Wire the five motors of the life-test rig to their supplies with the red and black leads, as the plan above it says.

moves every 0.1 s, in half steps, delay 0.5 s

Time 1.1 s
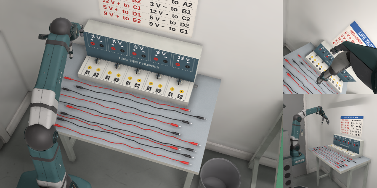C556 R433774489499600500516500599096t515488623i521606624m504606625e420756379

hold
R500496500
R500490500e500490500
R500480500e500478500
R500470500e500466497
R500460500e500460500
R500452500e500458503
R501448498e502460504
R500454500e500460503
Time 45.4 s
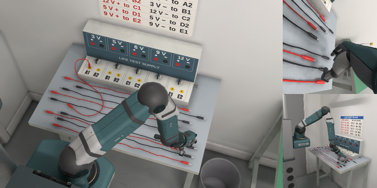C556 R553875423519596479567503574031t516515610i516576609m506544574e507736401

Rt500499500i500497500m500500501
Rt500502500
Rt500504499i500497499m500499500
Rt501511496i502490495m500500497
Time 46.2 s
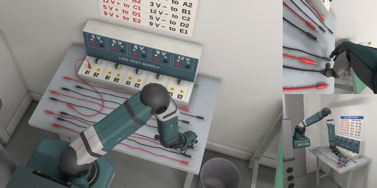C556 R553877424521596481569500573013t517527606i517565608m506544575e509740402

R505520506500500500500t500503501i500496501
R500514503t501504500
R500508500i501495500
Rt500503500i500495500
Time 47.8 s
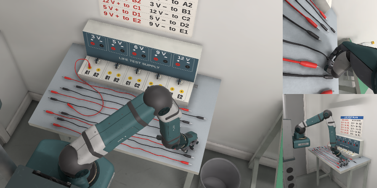C556 R556882426520596482569500572000t519536604i519557606m507543571e511745404

R500472497t501512494i503488493m500500497
R497456500t500507496i502491495
R486436509503500500500t499504498i501494497m500501498
R470422523508500499500
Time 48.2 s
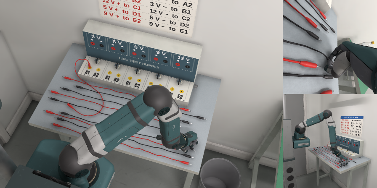C556 R555882426520596481569500572000t519536605i519557607m507543566e511744404

R448432541513498500500t500505498i501493496m500502499
R430452555516498499500t501507497i502492495
R422472566520496500500t501509496i502490494
R419484569522496501500t501511495i503489493
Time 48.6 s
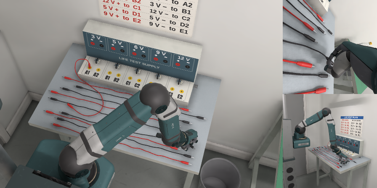C556 R555875426520596482569500573000t519536605i519556607m507543564e509740403

R418488568522494504500t501512494i503487492
R413488567522494504500t501513493i503486491
R412488563524492505500
R410490559522492507500t501515492i503485490
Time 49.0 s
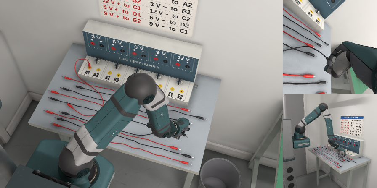C556 R543862436521597492568492573000t518536605i519556607m507545562e498728404

R404488553521492509500
R402488549523492510500
R402488546523490510500
R403488544522490511500
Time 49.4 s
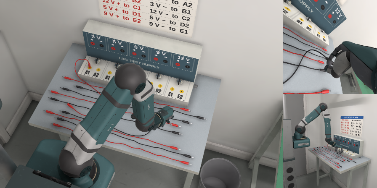C556 R526859451519598509565481573000t518536605i519556607m507545562e490726411

R402486543522490514500
R397488542523488515500
R394488540521486516500
R397488537519486517500
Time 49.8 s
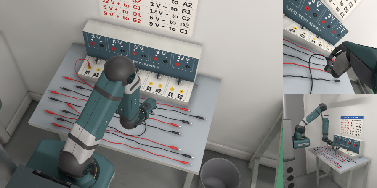C556 R506856462512596525562472573000t518537605i519556608m507546562e482726419

R396488531518486519500
R394488527520484520500
R392488523517484521500
R390490522516484522500t502514493i503484489
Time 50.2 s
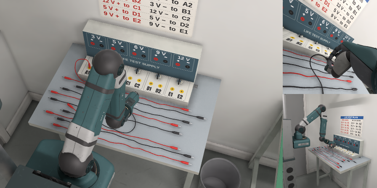C556 R485853472501591541559466574000t518537605i519556608m507546562e472727427

R390492522516482522500
R393494524515484524500
R404494530514488528500
R422494536516492532500
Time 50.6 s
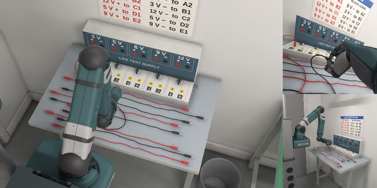C556 R460850479482583553555464575000t518537605i519556608m507546562e457730434

R448498546517500533500
R474502553515504534500
R497504560515510534500t501512494i503486490
R513506562515512534500t501508497i502489493
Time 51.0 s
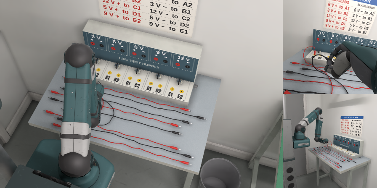C556 R440848484464573558553465577000t518537606i519556608m507546562e448733438

R522508564513512533500t501506498i502491494
R526508562513512533500t501508497i500490493
R527508561515512534500t502510495i499489492
R528508562515510534500t502512494i502487491
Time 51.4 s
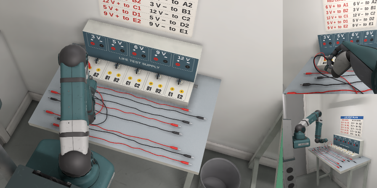C556 R430847495449555566561470573000t518537606i519556608m507546562e441740443

R529510565516508532500t501513493i503486490
R527512566516508532500t502515492i504485489
R527516563514506531500
R525522559512504527500
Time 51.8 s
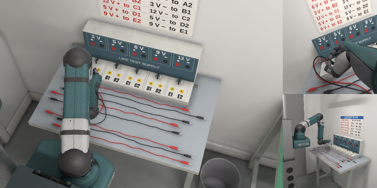C556 R434848509444534575574480564000t518536606i519556608m507546562e443749448

R520530546509504522500
R517538531506502515500
R511534516504502508500
R506526505
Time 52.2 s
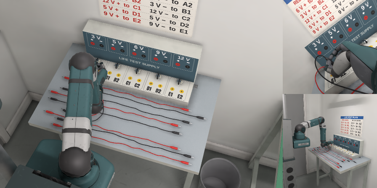C556 R439850524442511581581492559000t519536606i519555608m507546562e446760452

R504514501t500513494i503486490
R503506500t500508497i502490493
Rt500505498i502492494
hold
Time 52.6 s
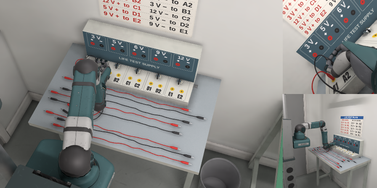C556 R442856533443497582582500557000t519536606i519555608m507546562e447773454

hold
hold
hold
R499508502495500496500
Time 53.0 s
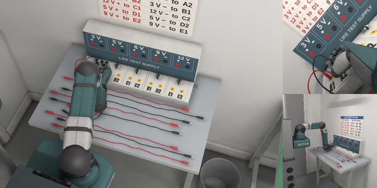C556 R442859533443496582582500557000t519536606i519556608m507546562e447777455

R499514504490500493500
R500514503
R500512500
R500510500
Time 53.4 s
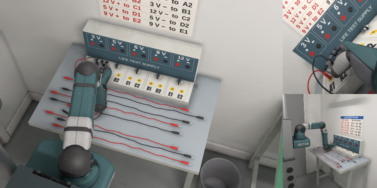C556 R443859533443496582582500557000t519536606i519555607m507546562e448777455

R500506500
R502506497497500498500
R504506495495500496500
hold
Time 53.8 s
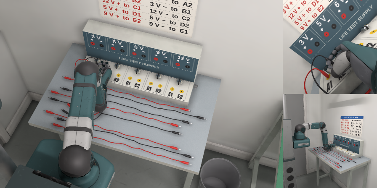C556 R442862533443502582582500557000t519536606i519555607m507546562e447777455

R502502497498500499500
R501500498t500507497i501491494
Rt501509496i502490493
Rt501508497
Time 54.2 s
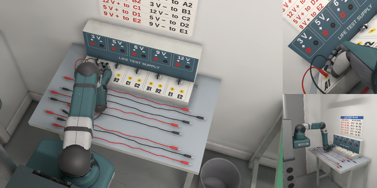C556 R443863533443503582582500557000t519536606i519555608m507546562e448778455

Rt501506498i500492494
Rt500509497i495491493
Rt501511496i496490492
Rt502509496i499490493
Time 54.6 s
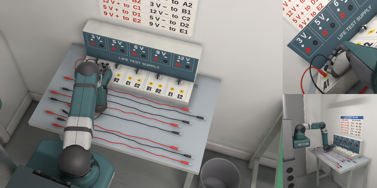C556 R443863533444505582583500556000t519536606i521555608m507546562e448778455

Rt502507497i500492494
hold
Rt502509496i502490493
R500502500498500499500t501507497i501492494
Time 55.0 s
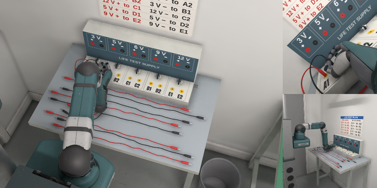C556 R443863533444505582583500556000t518535607i521555607m507546562e448778455

R500504500490500493500
R501506498483500489500t501508497i500491494
R501508498480500487500t501509496i501490493
R501508498481498488500t501505498i502494496
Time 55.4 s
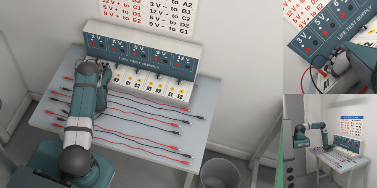C556 R443863533444505582583500556000t518535607i520555607m507546562e448778455

Rt500501499i501498499
R498496499t500498500i501501500
R499482502t499496501i500503500
R498472503500500500500t500495500i500505500
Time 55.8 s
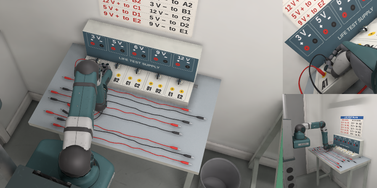C556 R443865533444514582582500557000t519535607i519556608m507546562e448775455

R499478502
Rt499506499i499495500m500498512
R500500503t499505500i499495500
R500502503i500495500
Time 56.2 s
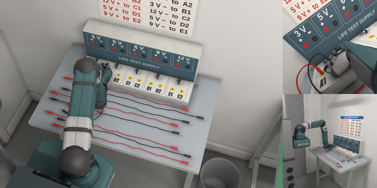C556 R443864533444522580582500557003t519533607i520557608m507546562e448769454

Rt500503500i501495500
R500504500t499499499i500499499
R500506500t500504496i501495496m500500498
R500510500t501509494i502491493m500500497
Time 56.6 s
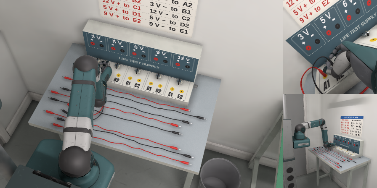C556 R443861533444522580582500557003t518533607i519558608m507543569e448767453

R501516498t502514492i503488492m500500497
R501520498t501515492i502485491m500500497
R501522498t501516491i502484490m500500497
R501524498t501516492m500500497
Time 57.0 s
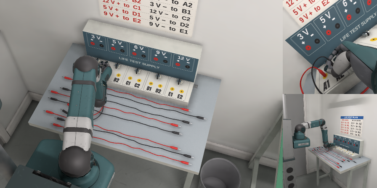C556 R443862533444522580582500557000t518535606i519554607m507543574e448768454

Rm500500497
Ri503485490
Rt500509497i502493495m500500501
R500514497t498498501i499506499
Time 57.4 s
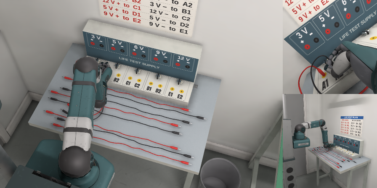C556 R443864533444522580582500557000t519537604i519553607m507544570e448769454

R498510499t497494500i498512500m499500506
R497502500t497491502i497513501m499500506
R499492502t497491502i497510501
R498488499t499495501i499503500m500500502
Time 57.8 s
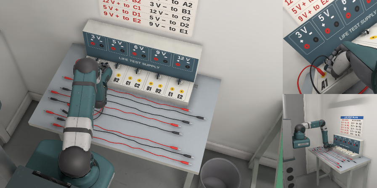C556 R443864533444521580582499557000t520537604i519553607m507544567e448771454

R500492500t500499500
hold
Rt501501500i500499500
hold
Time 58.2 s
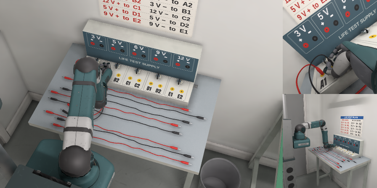C556 R443865533444522580582500557010t518530606i518565607m506543573e448770454

Rt500501500
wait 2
R511494486500502500500
R521488469500504497500t500504499i500496499m500500499
R535486454496506489500t500502499i500498499
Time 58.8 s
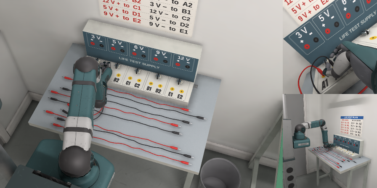C556 R443864533444522580582500557013t517528607i517566607m506543574e448769454

R548488444491506483500t501505498i501495498m500500498
R558494434488508476500t500499501i500501501m500500501
R562498429486506472500t500498501
R561502426483506469500
R561504426481506468500
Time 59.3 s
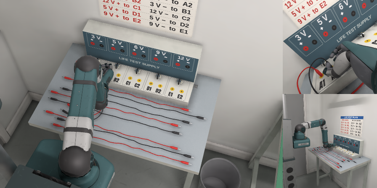C556 R446862529446524581583499556010t517530606i518565607m506543574e449767453

R564504426480506470500
R567502425479506471500
R566500427479506471500
R564500426476506472500
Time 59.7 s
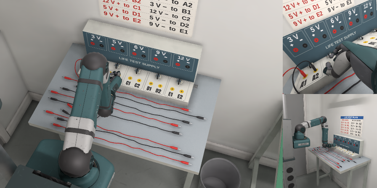C556 R459861514456541580585489552010t518530606i518565608m506543574e456759450

R567500428475506473500
R569498429474506475500
R570500428474506475500
R570500425473506477500
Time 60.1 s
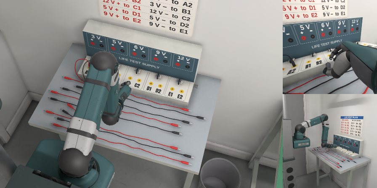C556 R475863495473563573583476551011t517529606i518565608m506543574e468751444

R571500423471506478500
R572500422470506480500
R574502423471506483500
R575502424471506483500
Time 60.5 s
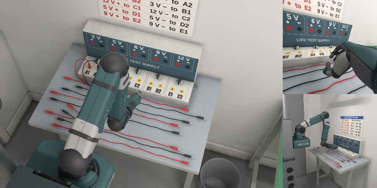C556 R488863481488578562580471552011t517529606i518565608m506543574e475745439

R574504426469504484500
R571506426468504489500
R571504423468504489500
R572504422467502490500
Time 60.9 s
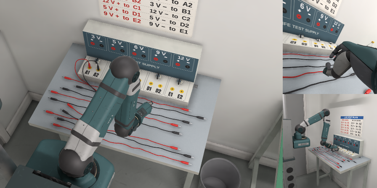C556 R505864462504591542578471556011t517529606i518565608m506543574e487738427

R575504421468502493500
R574504423469500494500
R572506422470500497500
R571510423471498498500
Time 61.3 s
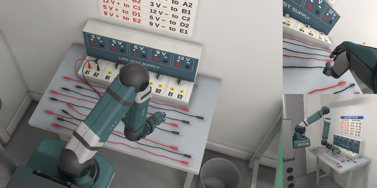C556 R518865447513596523577475559011t517529606i518565608m506543574e493734418

R566516430473498499500
R559522439477496500500
R542532454484498501500
R525540471490498500500
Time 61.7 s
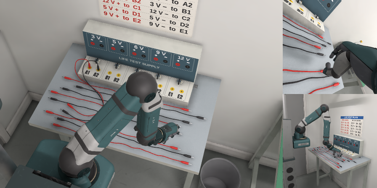C556 R533866430518598500576486564011t517529606i518565608m506543574e499730407

R511536486
R505526494
R501514498
hold
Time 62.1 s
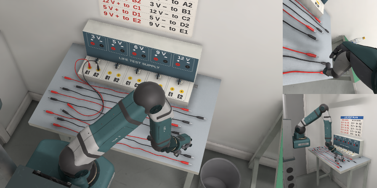C556 R546870416518597483575498567011t517529606i518565608m506543574e504731398

hold
hold
hold
R498488499t499490501i498512500
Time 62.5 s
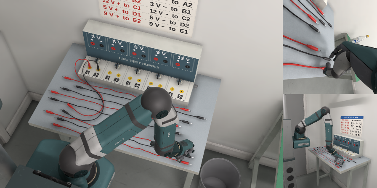C556 R549877413518596480574500567011t517529606i518565608m506543574e510738397

R497476498t497484508i497521512
R492466491496496502500t498478516i497530518
R485462483489492504500t498469514i500526513
R478466473484488508500t502474508i501514503
R472476464481486508500t501485501i501508498
R470486460480484510500t500495500
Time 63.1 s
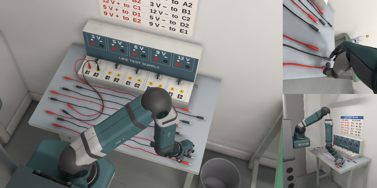C556 R548877413518596480574500567014t517527607i517568608m506543574e510737397

R472496461482484511500t499498499
R484512475487490507500t499498500i500501500
R496528489
R502530497
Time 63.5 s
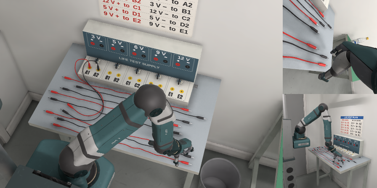C556 R545869409517595474570507571064t515494624i515601625m506543574e504729394

R503524500500500500500
R498520499
R499518502
R506510512502500501500
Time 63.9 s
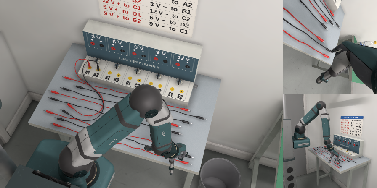C556 R539868402514592464562520576072t516488623i515606623m506543574e502726391

R510504523503500502500
R510500530502500504500
R510498530502502504500
R508496519
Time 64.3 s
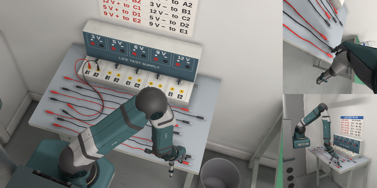C556 R540874401513592464561521576072t515487623i515606624m506543574e506731392

R501490508
R499472502500500500500
R498458499
R498454499
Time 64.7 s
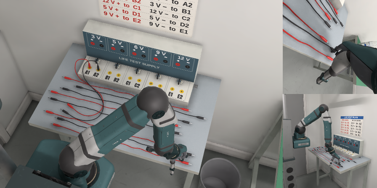C556 R541875405512593465561521576072t515488623i515606624m506543574e507732394

R500458500
R502474501
R500490500
hold
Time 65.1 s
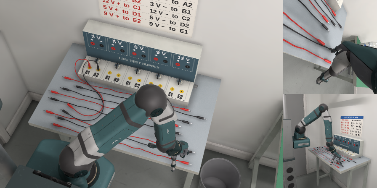C556 R542873408511593466561521576072t515488623i515606624m506543574e505730395

hold
hold
R508512506504502495500t500511502i500495502
R516526515507504490500t500517501i500489502
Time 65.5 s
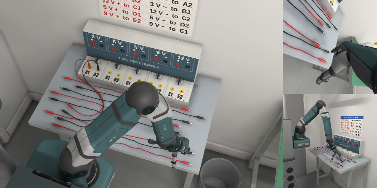C556 R542864408511593466561521576072t515488623i515606624m506543574e499723392

R523538523510506487500t500516498i500489501
R528542526514506485500t500511493i500488497
R525538524514506485500t500511486i500490491
R519532522511506488500t501510485i501486482
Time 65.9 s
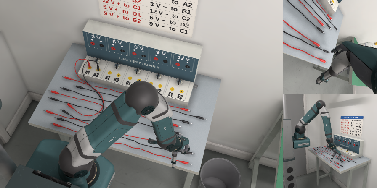C556 R542864408511593466561521576072t515488623i515606624m506543574e499723392

R513524515509504492500t501511489i501489485
R508516509505502494500t501512494i501490491
R504510505t501510498i501490498
R500504503501500498500t500505500i500498500
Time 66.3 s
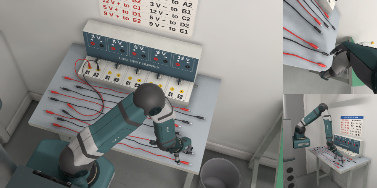C556 R547871412517594472566510575047t515506622i515592625m506543574e505731396

R499500502t500504498i501495498m500500498
Rt500504500i500495500m500501500
Rt501500500i500496501
Rt500500501i500497501m500500501
